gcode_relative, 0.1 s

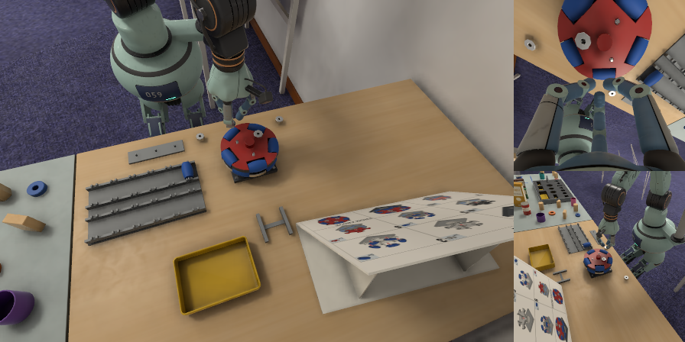R 378 241 126, -1 -1 -100, 22 -98 0, 13, tips 0 -15 147, 13 8 146, -12 7 146. Base. Camera 791 215 572, -49 11 -86, 17 98 3

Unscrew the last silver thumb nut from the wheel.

G91 G1 X5.9 Y12.6 Z-1.3 A-0.2 B-0.2 C-10.8 S13.9
